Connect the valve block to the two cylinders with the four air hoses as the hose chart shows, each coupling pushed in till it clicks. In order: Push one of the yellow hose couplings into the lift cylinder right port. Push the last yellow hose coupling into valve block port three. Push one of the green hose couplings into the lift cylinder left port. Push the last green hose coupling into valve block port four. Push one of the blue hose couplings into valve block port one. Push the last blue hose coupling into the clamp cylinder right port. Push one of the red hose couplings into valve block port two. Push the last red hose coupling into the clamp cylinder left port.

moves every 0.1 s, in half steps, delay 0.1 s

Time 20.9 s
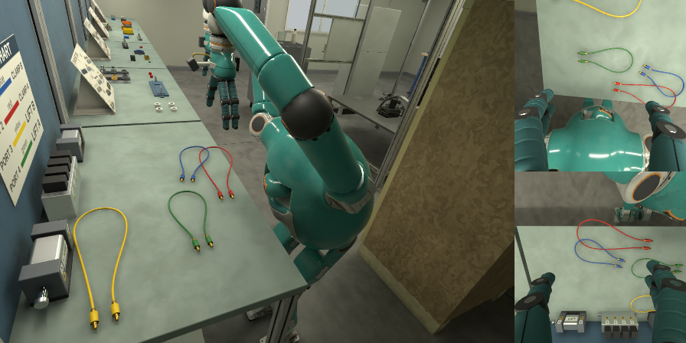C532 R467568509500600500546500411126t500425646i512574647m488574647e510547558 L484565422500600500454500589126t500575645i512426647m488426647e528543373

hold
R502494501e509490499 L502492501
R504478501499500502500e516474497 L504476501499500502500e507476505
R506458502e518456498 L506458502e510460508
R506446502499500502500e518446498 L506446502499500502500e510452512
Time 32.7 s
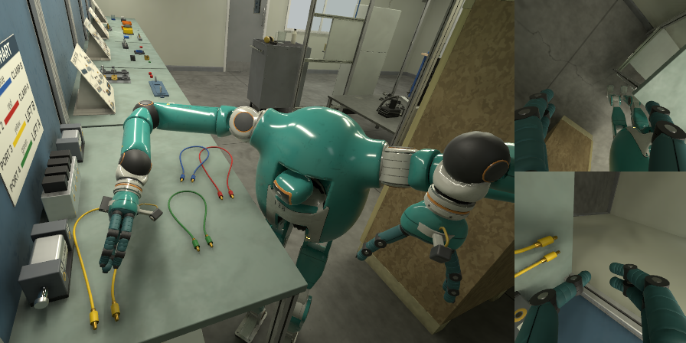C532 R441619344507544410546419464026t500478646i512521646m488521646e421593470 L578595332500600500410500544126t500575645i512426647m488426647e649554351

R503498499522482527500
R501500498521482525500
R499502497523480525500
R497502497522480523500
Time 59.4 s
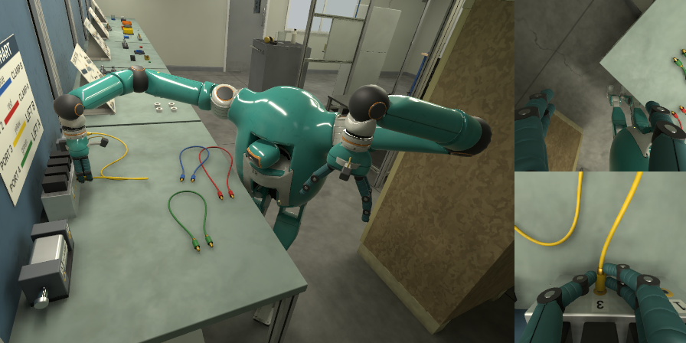C532 R376642442501600500547500412008t500487645i512511646m488513647e400579513 L557595379500600500410500543126t500575645i512426647m488426647e628553398

hold
hold
R491500497
hold
hold
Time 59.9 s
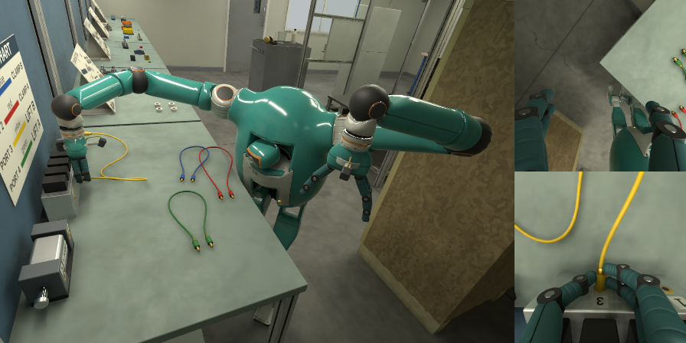C532 R375642442501600500548500412008t500487645i512511646m488513647e400579512 L557595379500600500410500543126t500575645i512426647m488426647e628553398

R494500498
R498500499
R502500501499500502500
R504500501
R504500501
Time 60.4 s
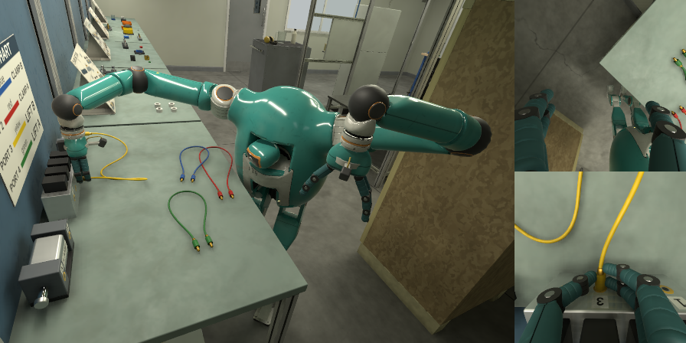C532 R375642442500600500547500412008t500487645i512511646m488513647e400579513 L557595379500600500410500543126t500575645i512426647m488426647e628553398

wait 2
Rt500519490i500487494m500483492
R502500501t500508496i500496498m500493496
Rt500496500i500506500m500504499
R502498501t500491501i500509501m500508500
R506482500t500490501i500510501m500508500
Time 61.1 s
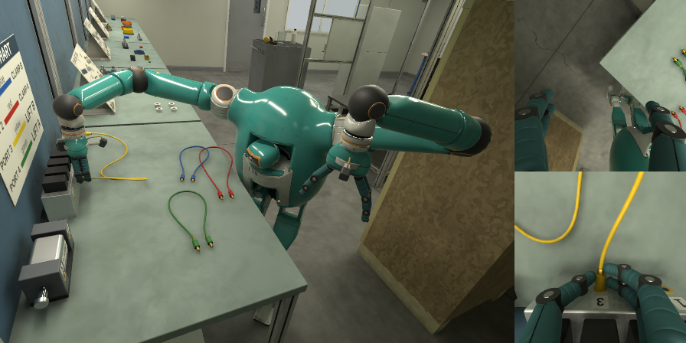C532 R375642442500600500547500412012t500485645i512514646m488515646e400579513 L557595379500600500410500543126t500575645i512426647m488426647e628553398

R516464497500498500500i500506501
R544456484500490500500t500498500m500502500e503480499
R573460469500480500500
R593476455500468500500
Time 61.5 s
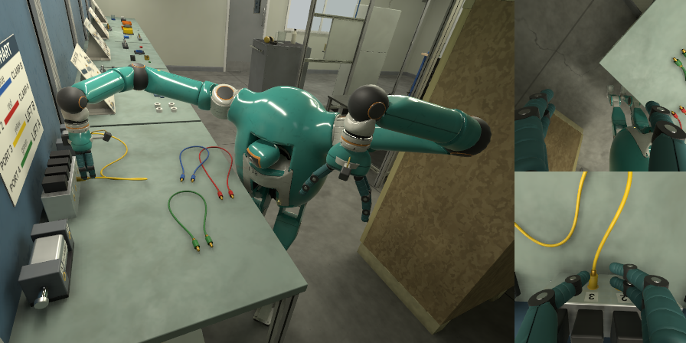C532 R382634440500600500552500415027t500477645i512521647m488521646e400577513 L557595379500600500410500543126t500575645i512426647m488426647e628554398

R602494448500460500500
R605506445501454498500
R603506446501450498500
R600506447501446498500e504512436
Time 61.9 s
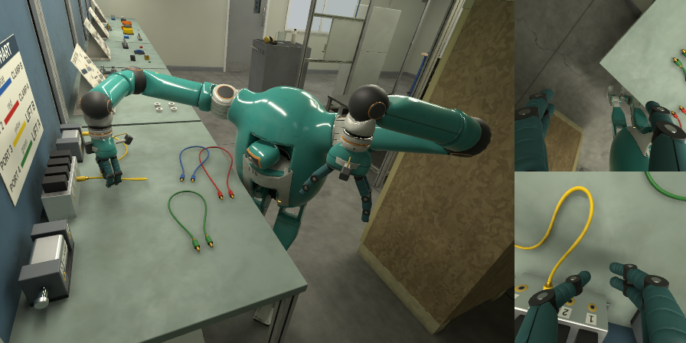C532 R401633430500600500572500431026t500478645i512521647m488521646e400578506 L557595379500600500410500543126t500575645i512426647m488426647e628554397

R600506447500444500500
R598506448500444500500
R598506448500442500500
R598504448501444498500
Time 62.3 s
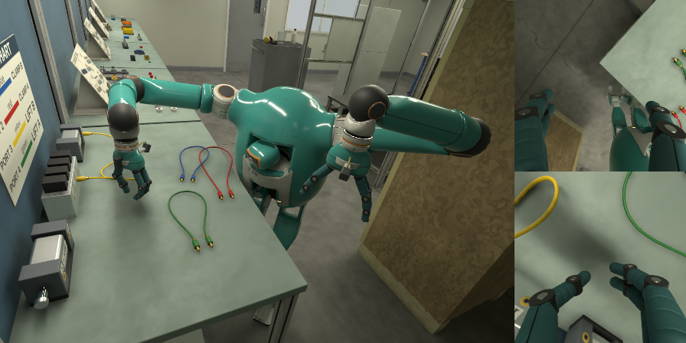C532 R426634418500600500596500471026t500478645i512521647m488521646e402581491 L557595379500600500410500543126t500575645i512426647m488426647e628554397

R599506449501444498500
R598506448500444500500e536508417
R598506446500448500500e543506418
R601504445500450500500e550506416
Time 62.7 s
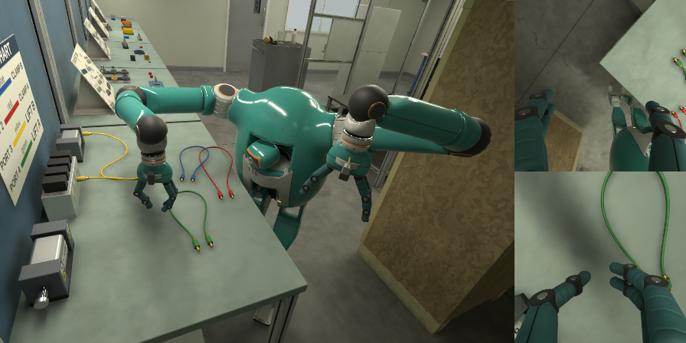C532 R447635407500600501599500513026t500478645i512521647m488521646e408585473 L557595379500600500410500543126t500575645i512426647m488426647e628554397

R600508447501454498500
R591504450498462499500
R577502458498472499500
R558502470500482500500
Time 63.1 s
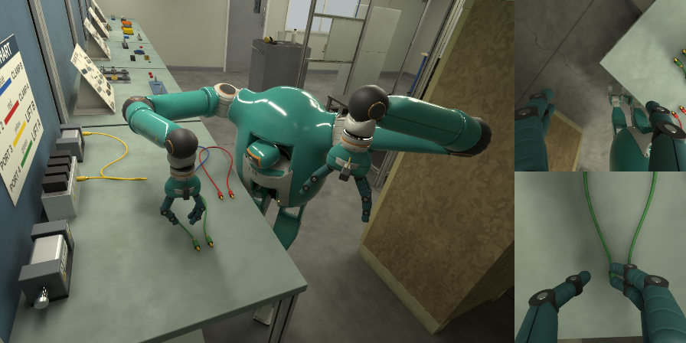C532 R468636396500600501590500543026t500478645i512521647m488521646e420586456 L557595379500600500410500543126t500575645i512426647m488426647e628554398

R537502479500490500500
R519502490498494499500
hold
hold
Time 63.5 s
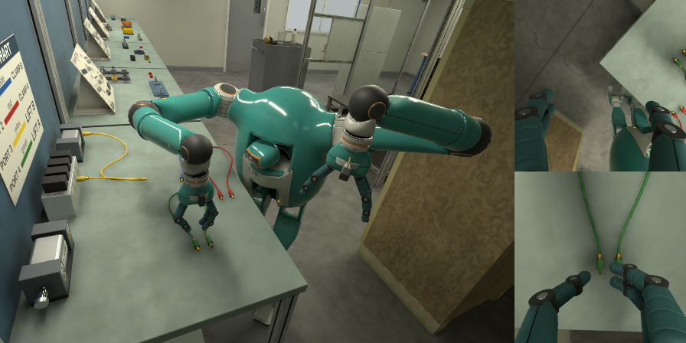C532 R475637393500600501587500549026t500478645i512521647m488521646e427587449 L557595379500600500410500543126t500575645i512426647m488426647e628554398

hold
hold
R497518501500502500500
R497536503500504500500
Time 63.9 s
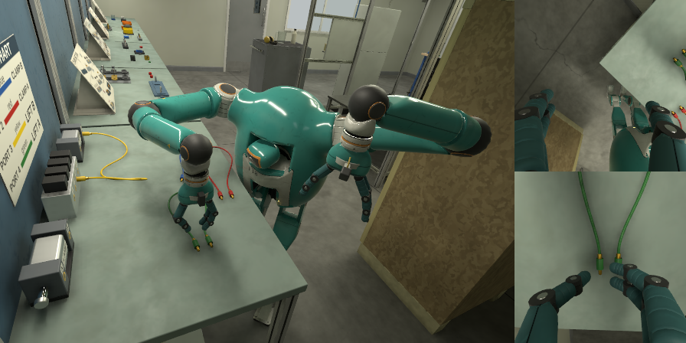C532 R475637393500600500587500549026t500478645i512521647m488521646e426587449 L557595379500600500410500543126t500575645i512426647m488426647e628554398

R496554505
R497560503500502500500
R499552502
R500536500500502500500
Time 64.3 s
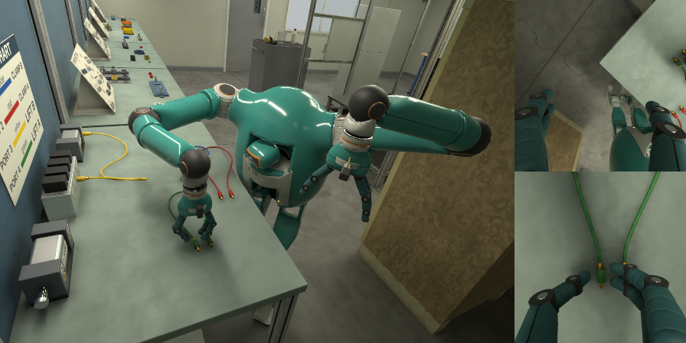C532 R474649394500600501588500547026t500478645i512521647m488521646e425593450 L557595379500600500410500543126t500575645i512426647m488426647e628554398

R500518500e499502502
R500506500
hold
hold
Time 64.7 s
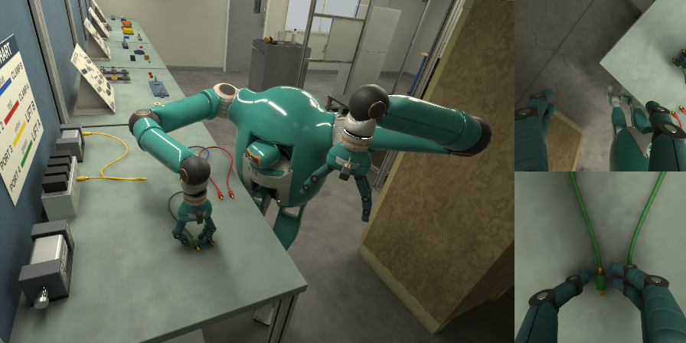C532 R474652394500600500588500547026t500478645i512521647m488521646e426594450 L557595379500600500410500543126t500575645i512426647m488426647e628553398

hold
R500502500t500504500i500496500m500496500
Ri500495500m500495500
Rt500504500i500495500
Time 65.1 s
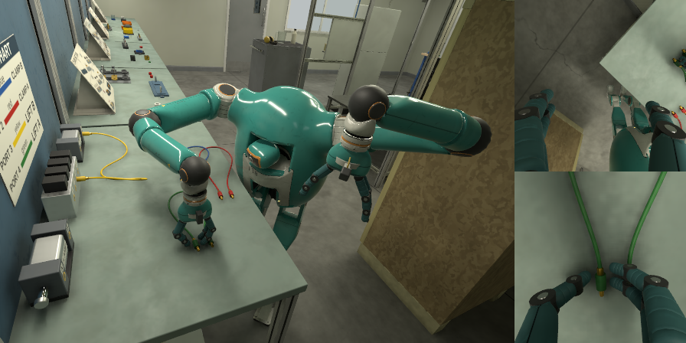C532 R474652394500600501588500547023t500479645i512520647m488519646e426594451 L557595379500600500410500543126t500575645i512426647m488426647e628554398

Rt500504500i500495500m500495500
Rt500504500i500495500m500495500
Rt500504500i500495500m500495500
Rt500502500i500495500m500495500
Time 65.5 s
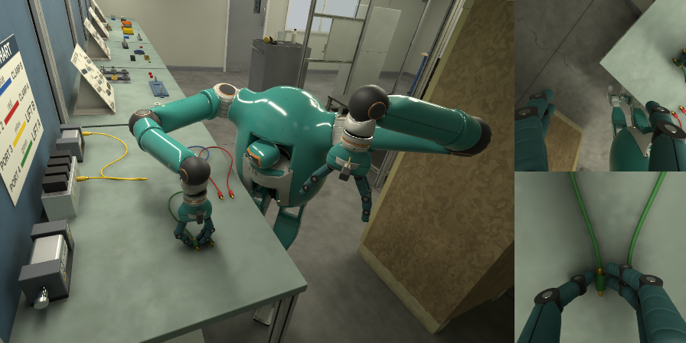C532 R474652394500600501588500547013t500484645i512514647m488514647e426594450 L557595379500600500410500543126t500575645i512426647m488426647e628553398

Rt500499500i500495500m500501500
Rt500501500i500499500m500499500
Rt500510496i500494497m500493497
Rt500519492i500489495m500486495
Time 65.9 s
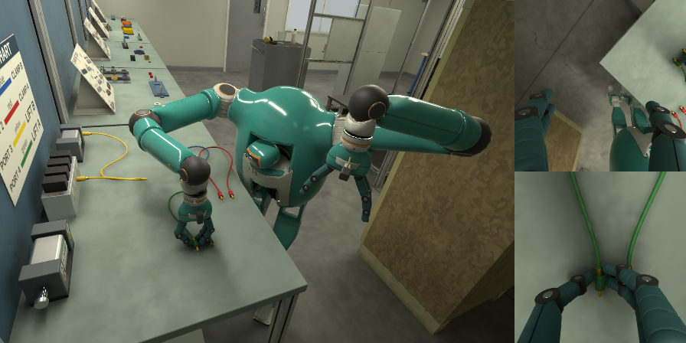C532 R474652394500600501588500547012t500483646i512511647m488514647e426594450 L557595379500600500410500543126t500575645i512426647m488426647e628554398

Rt500524488i500483492m500481492
hold
Ri500483492
R500498500
R497482503
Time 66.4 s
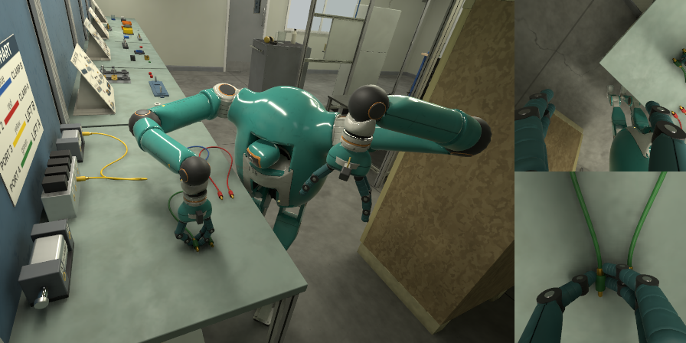C532 R474652394500600501588500547008t500487645i512511646m488513646e426594450 L557595379500600500410500543126t500575645i512426647m488426647e628554398

R494460506
R484432515500506500500
R471414528500514500500
R448424549500520500500
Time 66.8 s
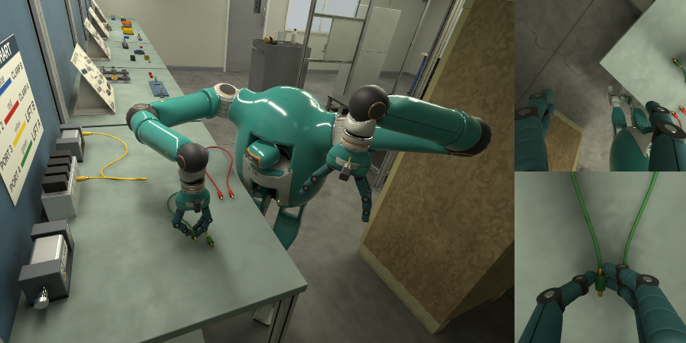C532 R472642396500600500590500544008t500487645i512511646m488513646e424590452 L557595379500600500410500543126t500575645i512426647m488426647e628554398

R430448570501526498500
R419476581503530499500e435478591
R416494585502532501500
R416502585502536501500
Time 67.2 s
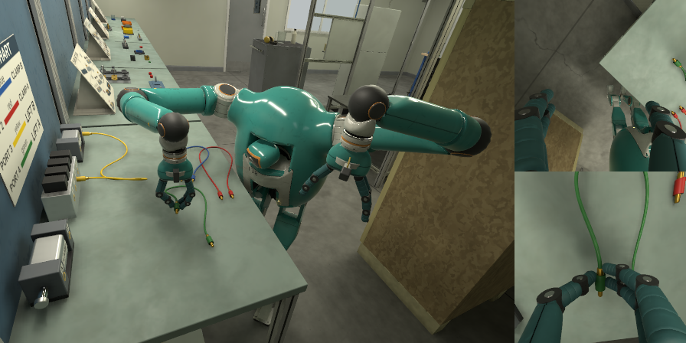C532 R456632411500600500597500526008t500487645i512511646m488513646e412584467 L557595379500600500410500543126t500575645i512426647m488426647e628554398

R416500585502538501500
R416500585502540501500
R418500585501540498500
R416500585501542498500
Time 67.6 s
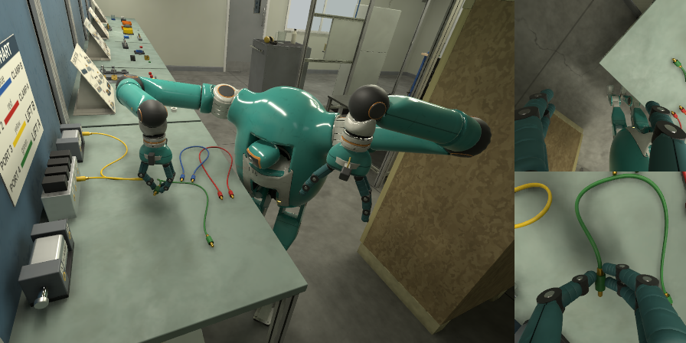C532 R440632427500600501600500501008t500487645i512511646m488513646e402581490 L557595379500600500410500543126t500575645i512426647m488426647e628554398

R417500583502542501500
R418500581502542501500
R419500583502542501500
R418502585502542501500
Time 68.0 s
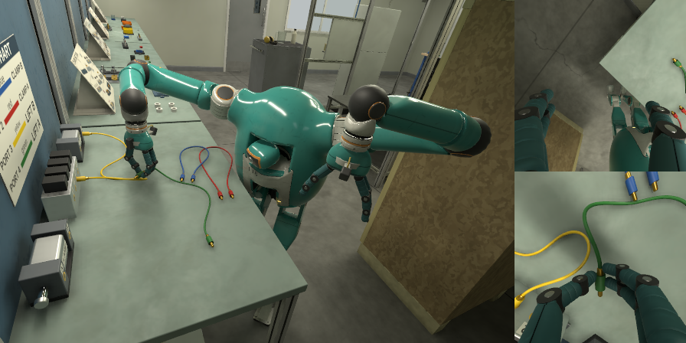C532 R420632447501600501594499466008t500487645i512511646m488513646e401574516 L557595379500600500410500543126t500575645i512426647m488426647e628554398

R419502583500542500500
R417502583500542500500
R414500584502540501500
R416500585502538501500e537466556
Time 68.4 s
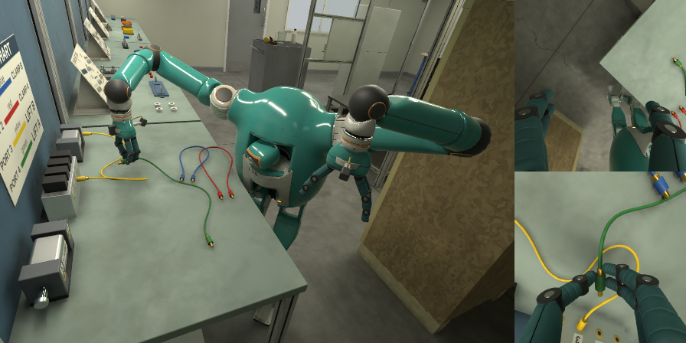C532 R401633464501600501579499438008t500487645i512511646m488512646e408564536 L557595379500600500410500543126t500575645i512426647m488426647e628554398

R416502585500536500500e534474546
R417506583499534502500
R416512585502532501500
R415514576502528501500
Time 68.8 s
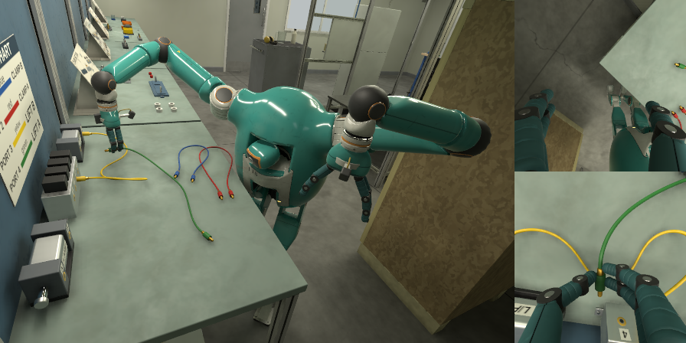C532 R383634482501600500560500420008t500487645i512511646m488512646e415557546 L557595379500600500410500543126t500575645i512426647m488426647e628554397

R413520564500524500500
R421526537499516502500
R432528512501510503500
R453524496
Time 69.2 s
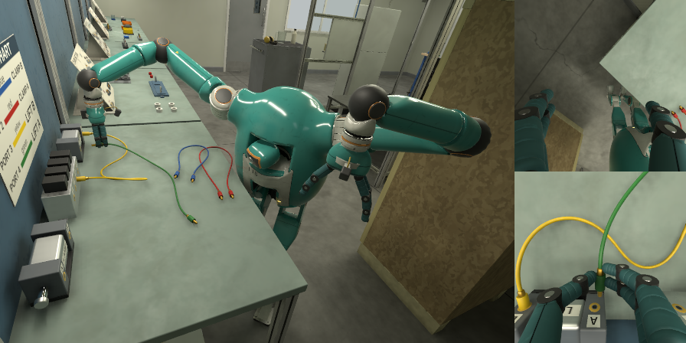C532 R367637493502600500547499412008t500487645i512511646m488512646e415558546 L557595379500600500410500543126t500575645i512426647m488426647e628554397

R469518491
R485510495
R496504499500500500500
R500500500
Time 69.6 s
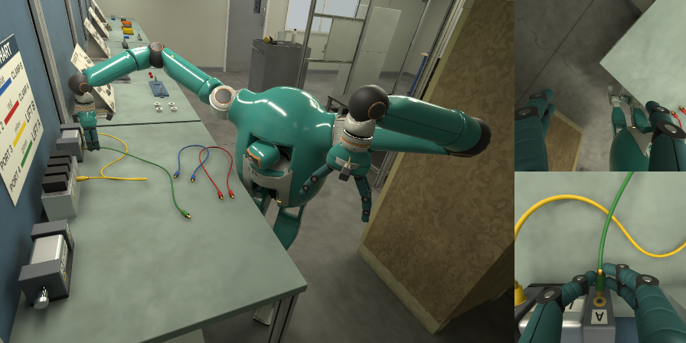C532 R360642492501600501546500411008t500487645i512511646m488512646e411562542 L557595379500600500410500543126t500575645i512426647m488426647e628554397

hold
hold
hold
R496500499499498504500
R491500497498498506500
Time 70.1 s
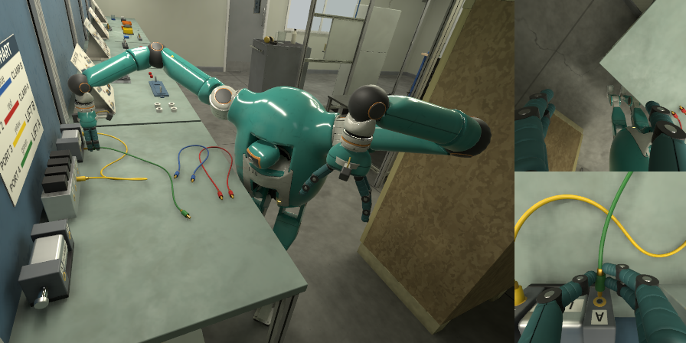C532 R360642492501600501546500411008t500487645i512511646m488512646e411562542 L557595379500600500410500543126t500575645i512426647m488426647e628554397

R489500496
R489500496
R491500497
R495498496
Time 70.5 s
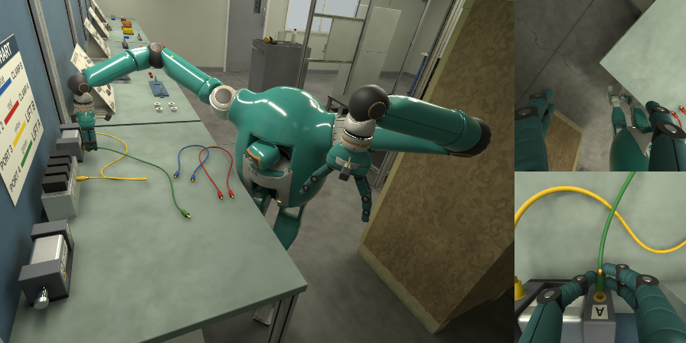C532 R357642491499600500546500411008t500487645i512511646m488512646e410562541 L557595379500600500410500543126t500575645i512426647m488426647e628554397

R496498499
R498500499
hold
hold
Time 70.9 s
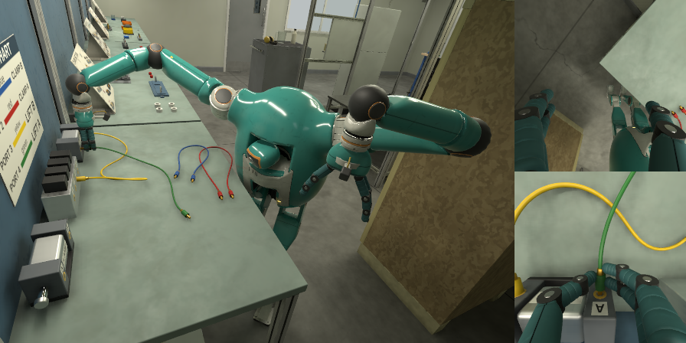C532 R357641491499600500546500411008t500487645i512511646m488512647e410563541 L557595379500600500410500543126t500575645i512426647m488426647e628554397

R494500498
R489500496
R485500495
R485498495
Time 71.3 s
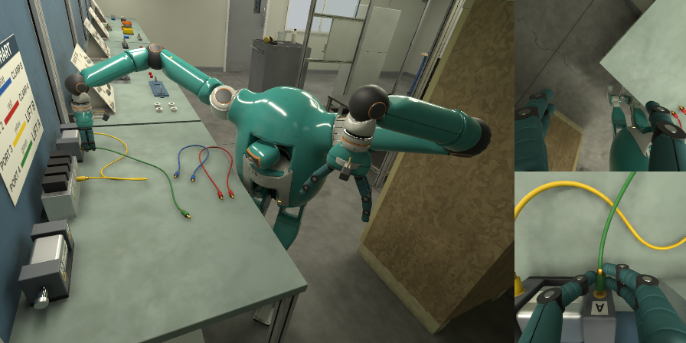C532 R356642491499600500546500411008t500487645i512511646m488512646e409563540 L557595379500600500410500543126t500575645i512426647m488426647e628554397

R486500493497500501500
R482500491
hold
hold
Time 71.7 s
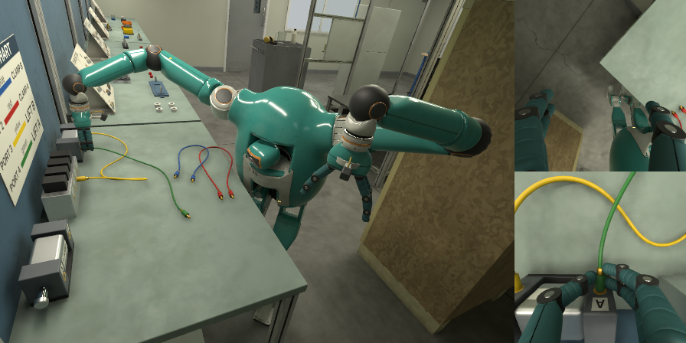C532 R355642490500600500546500411008t500487645i512511646m488512647e408565539 L557595379500600500410500543126t500575645i512426647m488426647e628554397

hold
hold
R494500498
R498500499
R502500501
